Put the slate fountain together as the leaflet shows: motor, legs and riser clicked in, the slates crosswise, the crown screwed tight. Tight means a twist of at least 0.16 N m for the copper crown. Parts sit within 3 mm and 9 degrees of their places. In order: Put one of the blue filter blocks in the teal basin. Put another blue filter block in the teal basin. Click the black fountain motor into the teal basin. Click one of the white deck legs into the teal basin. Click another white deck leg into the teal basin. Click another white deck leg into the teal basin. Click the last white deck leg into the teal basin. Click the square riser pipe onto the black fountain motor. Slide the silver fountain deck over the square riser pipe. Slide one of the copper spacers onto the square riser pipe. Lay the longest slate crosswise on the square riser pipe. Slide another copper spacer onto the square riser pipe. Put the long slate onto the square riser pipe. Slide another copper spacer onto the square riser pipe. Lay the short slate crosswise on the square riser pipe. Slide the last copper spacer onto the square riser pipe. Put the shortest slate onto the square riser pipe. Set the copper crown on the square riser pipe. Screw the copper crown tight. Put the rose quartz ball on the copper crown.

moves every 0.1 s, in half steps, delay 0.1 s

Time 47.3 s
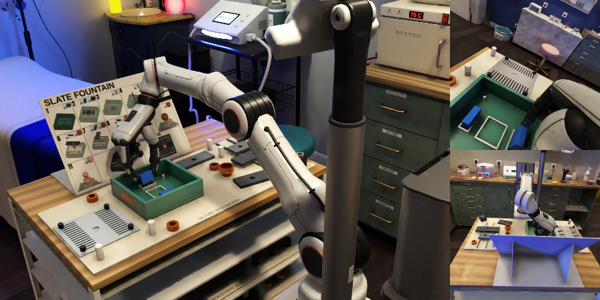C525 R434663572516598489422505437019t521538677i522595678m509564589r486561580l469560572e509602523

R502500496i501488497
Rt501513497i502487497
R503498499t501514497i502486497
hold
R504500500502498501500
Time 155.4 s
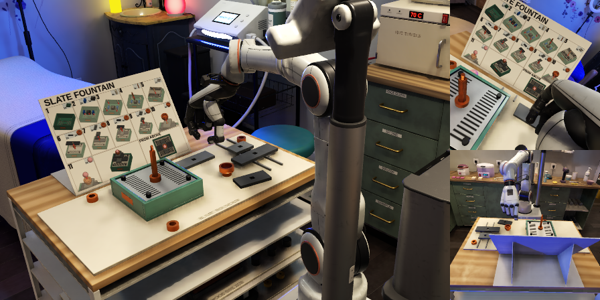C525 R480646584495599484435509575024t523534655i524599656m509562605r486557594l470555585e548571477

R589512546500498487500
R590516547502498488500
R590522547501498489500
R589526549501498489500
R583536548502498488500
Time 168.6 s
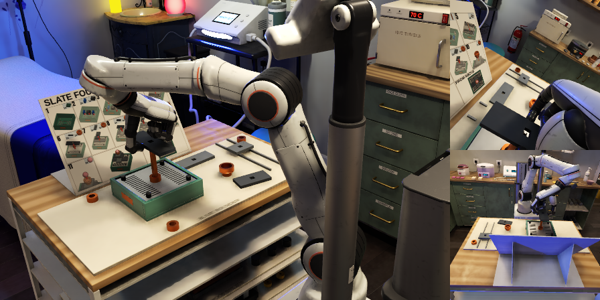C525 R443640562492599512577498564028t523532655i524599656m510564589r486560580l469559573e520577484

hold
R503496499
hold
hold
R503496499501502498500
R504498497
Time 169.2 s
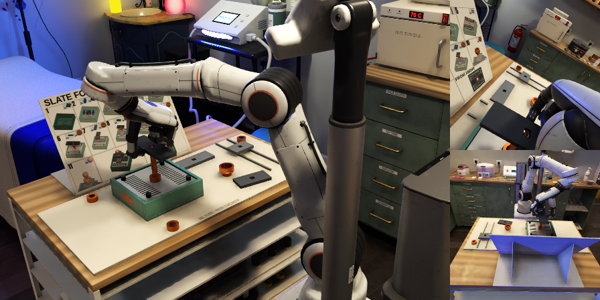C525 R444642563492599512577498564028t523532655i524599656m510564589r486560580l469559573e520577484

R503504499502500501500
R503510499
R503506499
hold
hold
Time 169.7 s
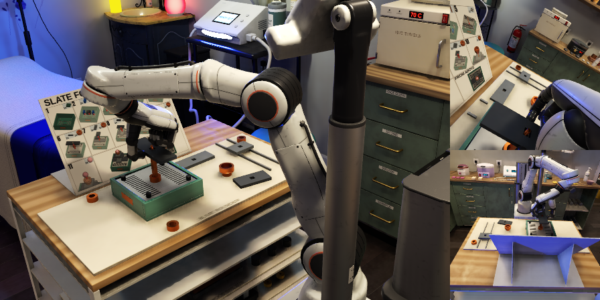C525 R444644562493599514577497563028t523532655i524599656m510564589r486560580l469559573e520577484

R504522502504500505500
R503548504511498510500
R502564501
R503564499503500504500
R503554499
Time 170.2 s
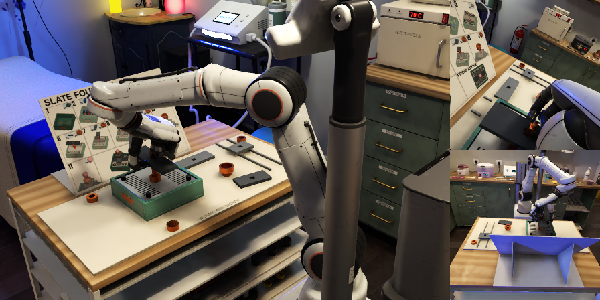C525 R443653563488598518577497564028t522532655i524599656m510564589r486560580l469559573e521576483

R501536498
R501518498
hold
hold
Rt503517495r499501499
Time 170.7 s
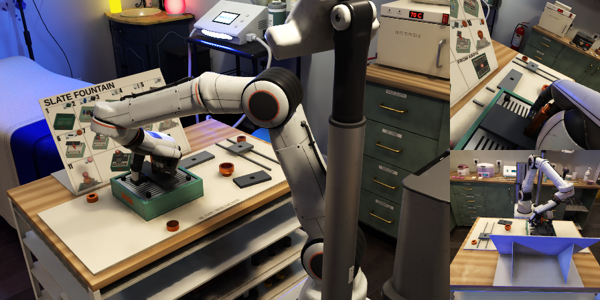C525 R443662563488598518577497564028t522532655i523599656m510564589r486560580l469559573e520577484

hold
hold
Rt501509498i501492498
Rt499500500i500499500r501500500
Rt500499500i500501500
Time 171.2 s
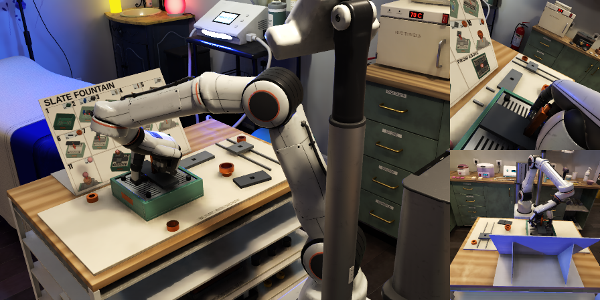C525 R443662563488598518577498564028t523532655i523599657m510564589r485561579l469559572e520577484

Rt500499499i500501499
Rt500499501i500501500r499500500
Rt499499502i499502503
Rt501492512i498507512m500498506r500499502l501498503
Rt498496511i499505511m500499508r500497509l501496505
Rt496499506m499500508l501497508
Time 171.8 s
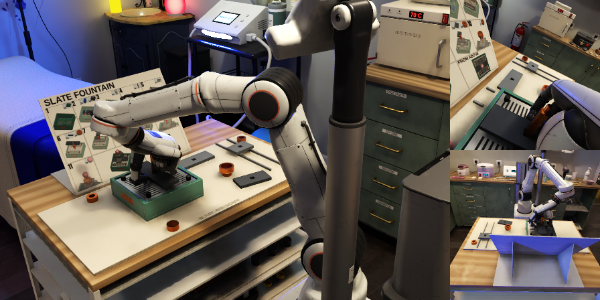C525 R443662563488598518577498564035t522527660i522605663m510563591r486560580l469559573e520577484

Rt498497502i500500501m499500509r500499504l500500505
Rt500497500i500500499m500499507r500500503l500500503
Rt498498500m500499505r500500503l500500502
R503494499t499496501m500500503l501499503
R504468497r500500503
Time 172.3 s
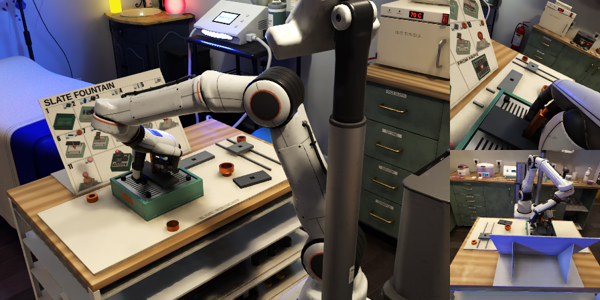C525 R443661563487598518577498564035t521528665i522608668m509562604r486557590l469556582e521577483

R504442497m500500501r500500503l501500502
R505428498t501500501
R512436481500494500500
R520458449502484501500
R530484425502476501500
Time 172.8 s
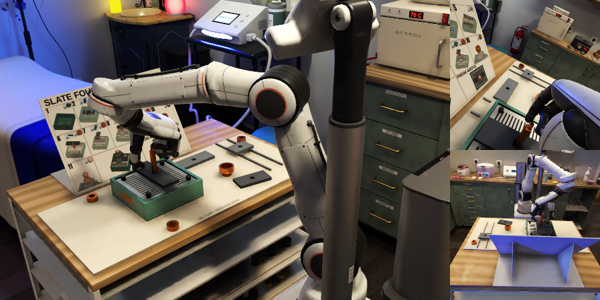C525 R444647561487598518576498565038t521525667i522608668m509562606r486557594l470555584e524575481

R537504416499472502500
R537520416499472502500
R535530415499472502500
R535542417497472501500
R535552417497472501500
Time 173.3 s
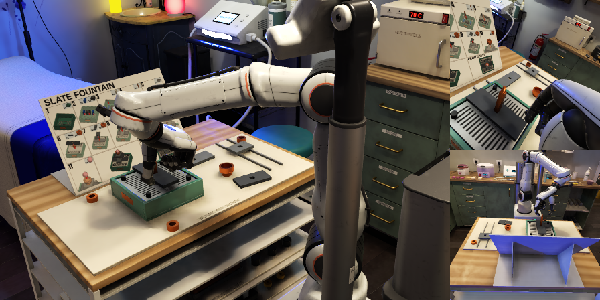C525 R452649539481597515557498582038t521525667i522608668m509562606r486557594l470555584e547571470

R529562427497472501500
R522572444497472501500
R514570464497478501500
R507556486497486501500
R504534497497492501500
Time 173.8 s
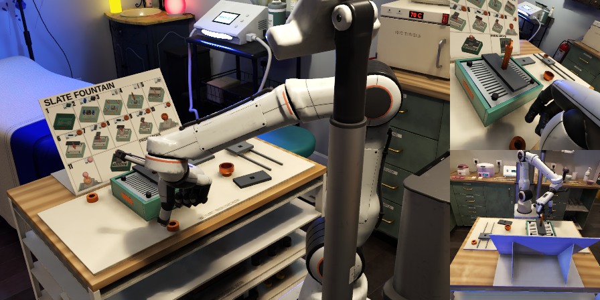C525 R458667521478597510534498594038t521525667i522608668m509562606r486557594l470555584e563571468

R502514501
hold
hold
hold
hold
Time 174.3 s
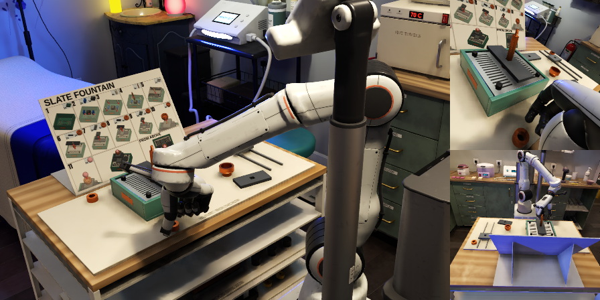C525 R458672520477597508531500595038t521525667i522608668m509562606r486557594l470555584e563571468

R499500502
hold
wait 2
Rt502505491i501495491
hold
Rt502504491i501496491
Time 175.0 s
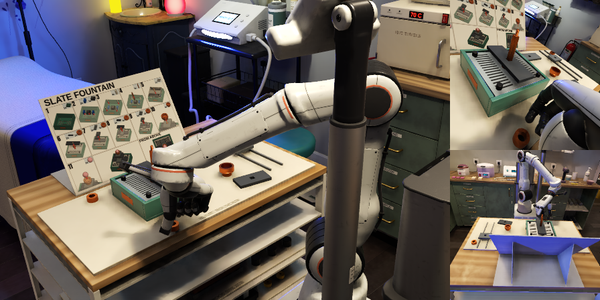C525 R458672520477597508531500595031t522530659i523603660m509562606r486557594l470555584e562571468

Rt501504495i501496496
hold
Rt499501501m500500499
Rt500504500i501495498m500500496r500500497l500501497
Rt500499501i500500501m500499500r500499500l500500501
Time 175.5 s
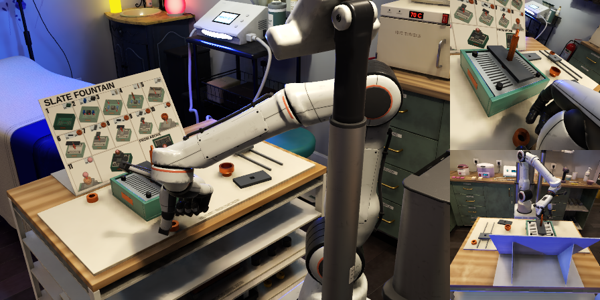C525 R458672520477597508531500595026t523533656i524599656m509562605r486557594l470556584e562571468

R501504503t501501499i500498499m500499500r500500499l501500500
R500516504t501499499i500502501m500500502r500500502l500500502
R499524506
R500524504497500501500
R501516503
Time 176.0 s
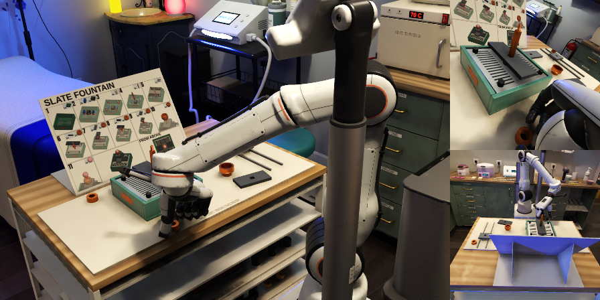C525 R458676521477597507531500595024t524534655i524598656m509562605r486557594l469556585e560571468

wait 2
Ri499501500
hold
Rt500507500i500496500
Rt500506500
Ri500496500
R499500502t500502500i500496500
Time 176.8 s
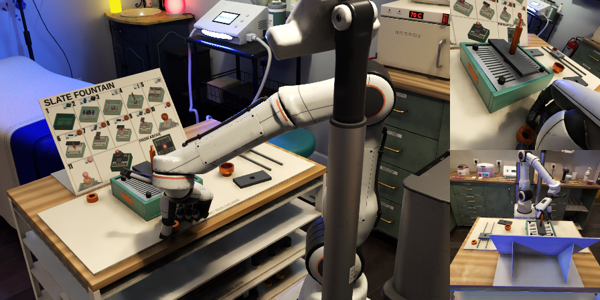C525 R458677521477597507531501595018t524539654i524596656m509562605r486557594l469556585e560571468

Ri500496500
Rt500502500i500496500
Rt500502500i500496500
Rt500503500i500495500
R502496501t500499500i500499500
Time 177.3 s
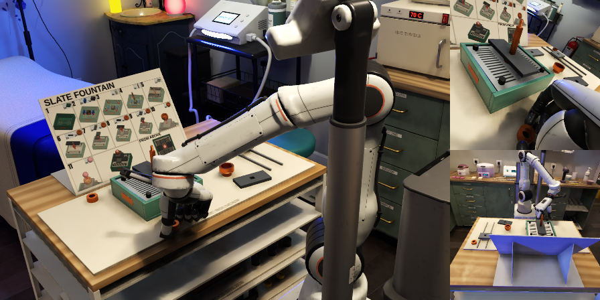C525 R458677521477597507531501595013t524542655i524591657m509562605r486557594l469556585e559571468

R502492501t501503498i501496498m500500498r500500497l501500497
R502486501t501507497i501493496m500500495r500500496
R502478501t501506498i501495498r500500496l501501496
R502470501t500504499i500496499m500500495r500500496l501501496
R499464502m500500496r500500496
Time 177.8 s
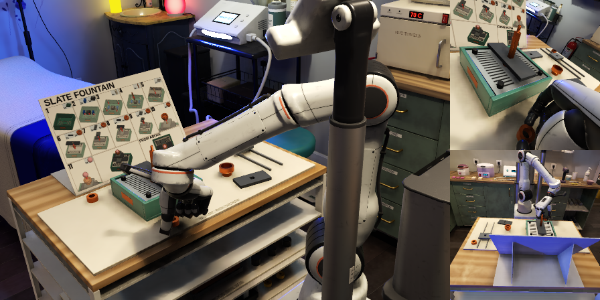C525 R458672521477597507531501595012t524542654i525590656m509562599r486557589l470557580e562571468

R501472503m500500496r500501496l500501497
R502486501m500500496r500501496l500501497
Rm500500496r500501496l500501497
Rm500500496r499501496l500501497
Rm500501496r499501497l500501497
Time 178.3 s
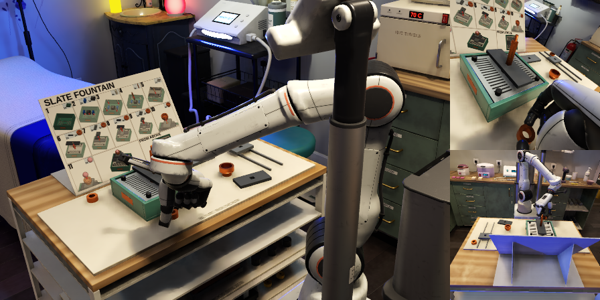C525 R458669522477597507531501595012t524542654i525590656m509562593r486558583l470558575e563571467

R501486503500496500500
R502462505500488500500m500502498r500502498
R498436517500478500500
R491416531501470498500r500502499l500500499
R485414546500468500500t501505499i501495498
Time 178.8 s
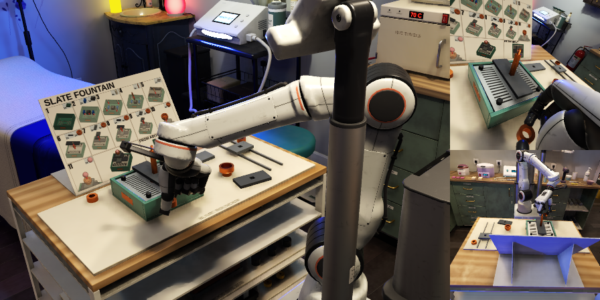C525 R457656525477597503515501599013t524542654i525590656m509564589r486560580l469559573e570573465

R479420561502466501500t501506498i501494497
R476428571502466501500t501507498i501493497
R474436576502466501500t501508497i502492497
R473448583502466501500t501509497i502491497
R472462589502468501500
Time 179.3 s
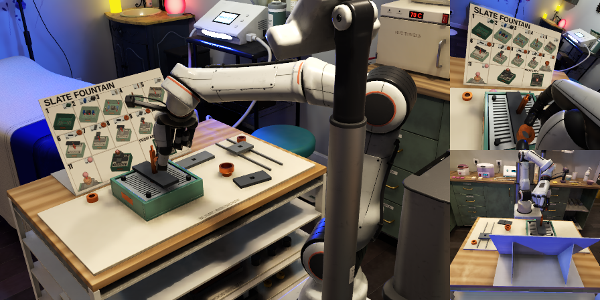C525 R450638544478597495482501598012t524543654i525589656m509564589r486561580l469559572e563572462

R469478594503468504500t501509497
R471500591503468504500i501491496
R480520569503476504500
R491536529503490504500
R498534504
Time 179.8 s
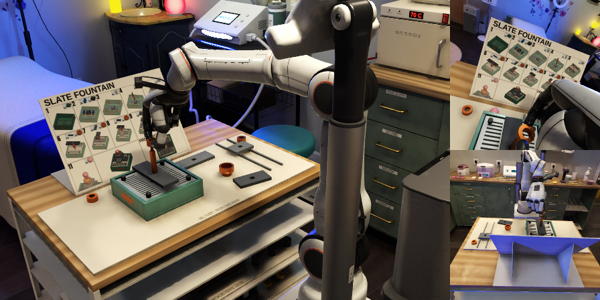C525 R443639563480597490458501591012t524543654i525589656m509564589r486561580l469559572e550570470

hold
R502504496t500508498i501492497r499501499
Rt500505499i500495498m500500499
Rt500504499i500496499
hold
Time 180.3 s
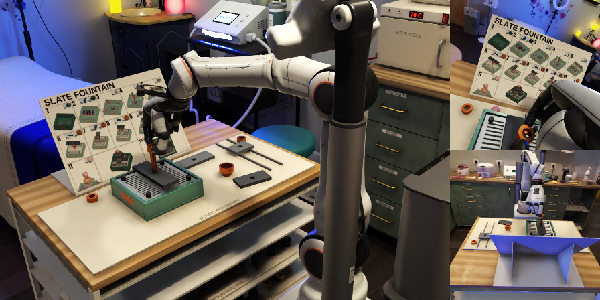C525 R443641562479597491459500591013t524542655i525589656m509564589r485561579l468559572e551570469

Ri501496498m500500501
hold
R501502498
hold
hold
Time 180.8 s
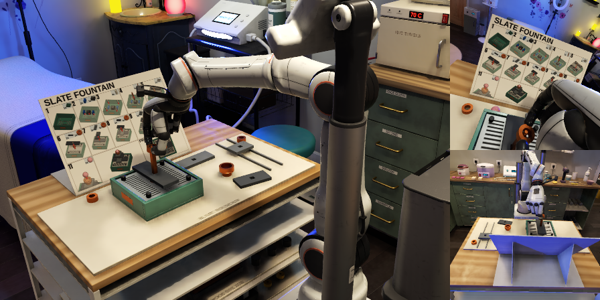C525 R443641562479597491459500591013t524542655i525589656m509564589r485561579l468559572e551570469

hold
R500496500501500494500
R498498499505500487500
R496520498i501495498
R499542497t501506498i501494498
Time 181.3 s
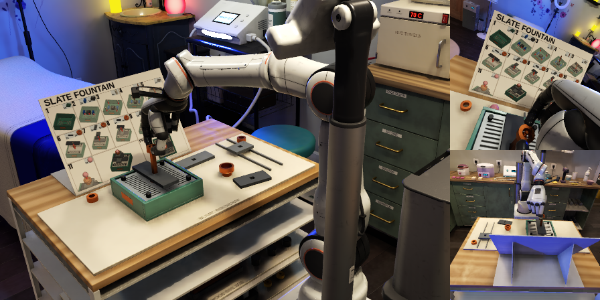C525 R443643562485599493459500591013t524542655i525589656m509564589r485561579l468559572e549570471

R501558498t501507498i501493498
R500564500t501506498i501494498
R499552502t501505498i501495498m500500499
R500536500t501504499
R500518500t501505499
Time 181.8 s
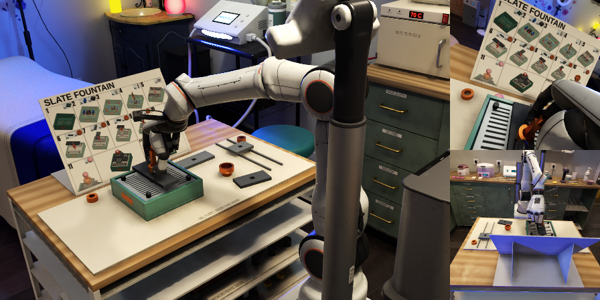C525 R442657562485599493459501591013t524542654i525589656m509564589r485561579l468559572e547571472

Rt501506498i500494497
Rt501508497i500493497
Rt501509497i501492497
Rt501507498i501494498
Rt500502499i500498499
Rt500499500i500501500
Rt500498500i500501500
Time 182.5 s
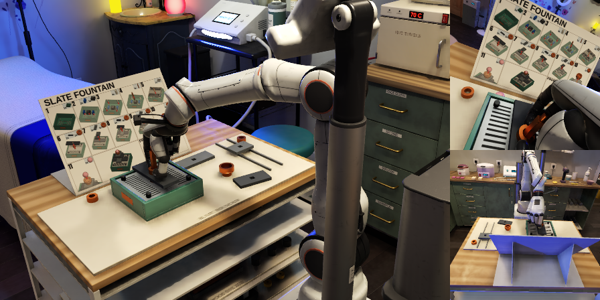C525 R442658562485599493459500591014t524541654i525590656m509564589r485561579l468559572e547571473

Rt500498500i500502500
Rt500498500i500502500
R503500499t500494500i499506500m500499503r500499502l500499502
Rt500493501i499507500m500499508
Rt500493502i499506500m500499508r500497508l501497507
Rt500496501i500504500m500500509r500498505l501499504
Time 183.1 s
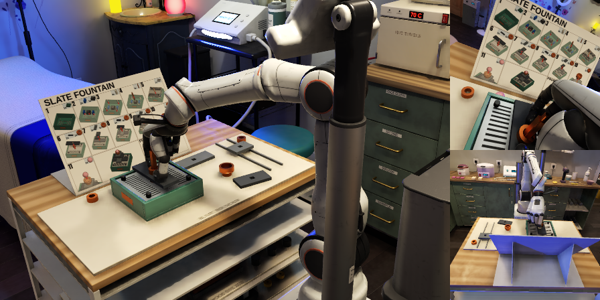C525 R442658562485599493459500591024t524535654i524597656m509563594r485560581l468558574e547571473

Ri500501500m500500508r500498509l502498507
Rm500499507r500499507l501499506
R501496498r500499506l501499505
R503476499t499498500
R504450500t499500500
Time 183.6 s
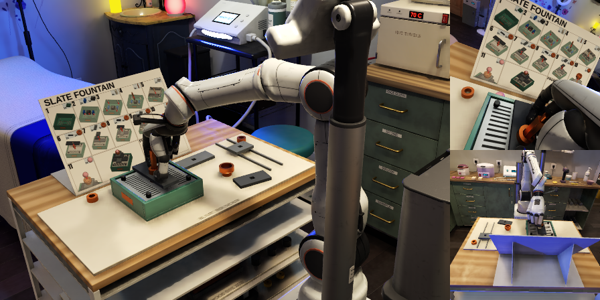C525 R442658562485599493459501591027t524532655i524599656m509562605r486557593l469555584e547571473

R504430502t500502500
R504422509501498498500
R517434536500494496500
R532454564501490494500t500501500
R541482582501488494500
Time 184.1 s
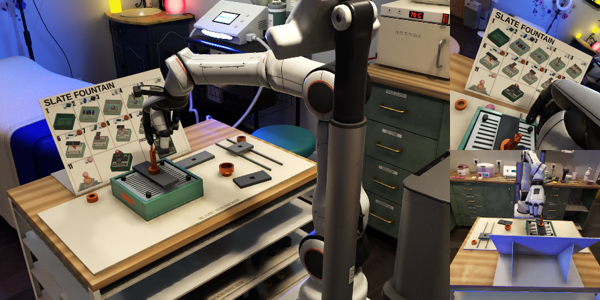C525 R446639570488599493455501589025t523534655i524599656m509562605r486557593l470555584e547571473

R542504588501488494500
R542522588501490494500
R539528586504490493500
R537536580505490494500
R537544576505490496500
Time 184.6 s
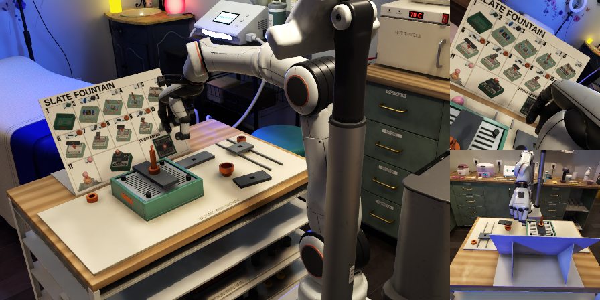C525 R456644591494600493446503584025t523534655i524599656m509562605r486557593l470555584e541572483

R538554574505490496500
R536560573505490494500
R528566562505490494500
R521566547505492496500
R513560527505494498500
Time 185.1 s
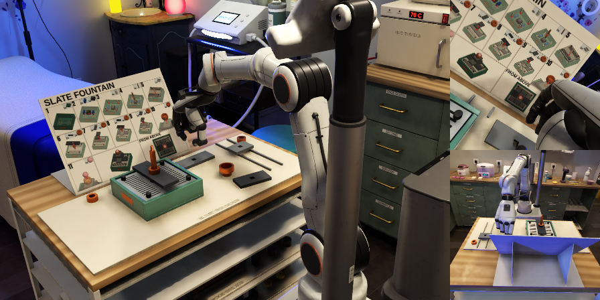C525 R465660610501600495438504578025t523534655i524599656m509562605r486557593l470555584e536576498

R508548506505496498500
R504526497
R502508496
hold
hold
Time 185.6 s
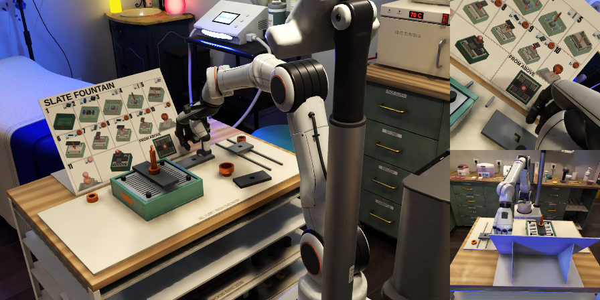C525 R467669613502600497436503577025t523534655i524599656m509562605r486557594l470555584e535578502

hold
hold
R499498497
hold
R501496498
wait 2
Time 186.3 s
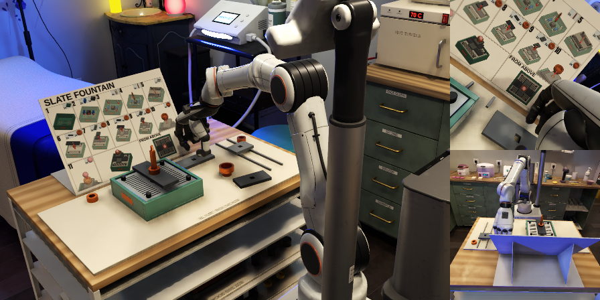C525 R467669613502600497436503577025t523534655i524599656m509562605r486557594l470555584e535578502

hold
Rt499495505i499505506
Rt496493509i498507509
Rt496495508i498506508
Rt499498504
Rt501499501
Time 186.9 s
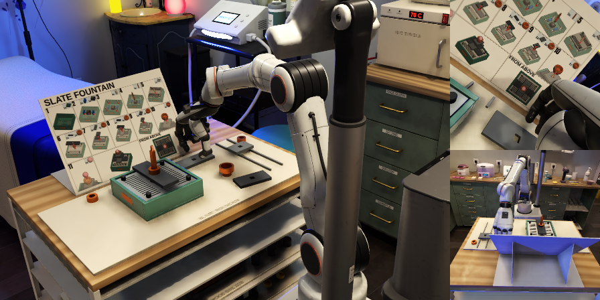C525 R467669613502600497436503577035t520527664i521607666m509562605r486557594l470555584e535578502

hold
R501504498t501499500
R499516497
R497524496
R499524497500502500500
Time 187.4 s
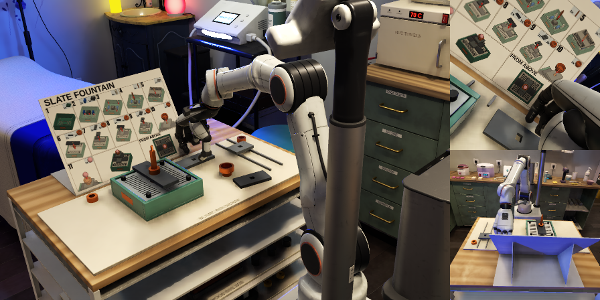C525 R466672613502600497436504577036t522526664i521607666m509562605r486557594l470555584e534578503

R501516498
hold
hold
R501506498t500503496i501498495
R501512498t501505491i501496491
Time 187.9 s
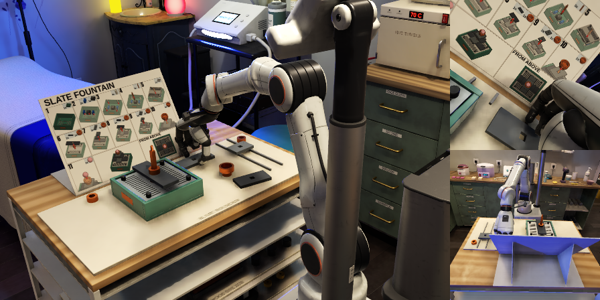C525 R466674613502600498437503577036t522526664i521606666m509562605r486557594l470555584e534579503

R501514498t502505491i502495492
R501510498t501504495i501495496
R503506499t499498504i501495499
R501506498t499502503i500497500
R501508498t500510500i501491498m500500496r500501497l501501497
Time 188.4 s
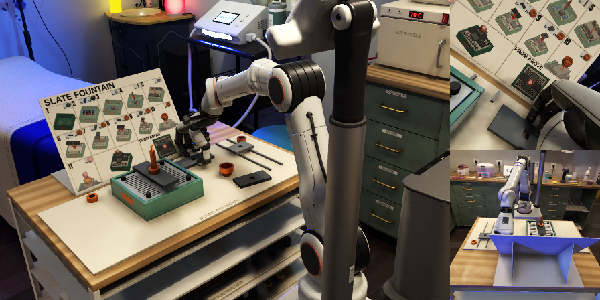C525 R466677613502600497437503577029t523530658i523600657m509562605r486557594l470555584e534579504

R504512497t501518496i502486495r500500496l501501496
Rt502520495i503485494m500500495r500500496
Rt502519493i503483494m500500495r500500496l501501496
R500510500t503519491r500501496
R500508500m500500496r500501496l501501497
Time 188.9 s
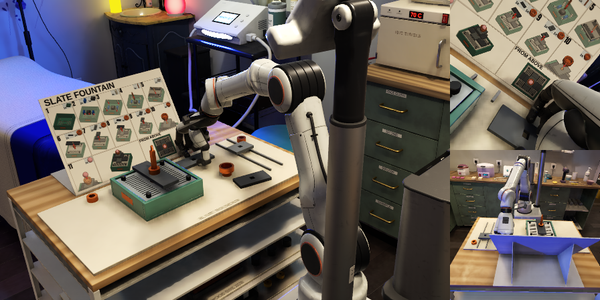C525 R466677613502600497437503577027t523532657i524599656m509562598r486557588l470557579e534579504

Rt502519493i502484495m500500496r500501496l500501497
hold
R501502498i502485495m500500496r500501496l500501497
R500498500
R502492501m500501497r500501497l500501498
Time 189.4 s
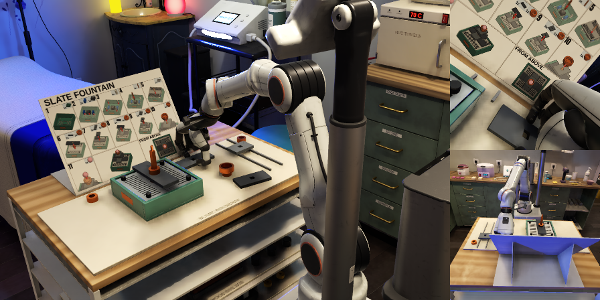C525 R466677613502600498437503577027t523532655i524598655m509562592r486559582l470559574e534579504

R503488499
R503482499m500502498r499502498
R503476499
R504462497
R502450496
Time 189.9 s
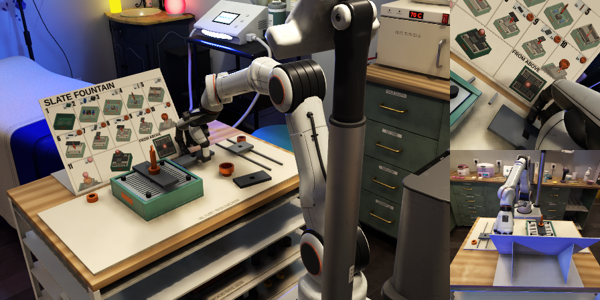C525 R466672613502600497437504577028t523532655i524599656m509564589r486560580l469559573e534578503

R501462498
hold
R500498500
hold
R501492498
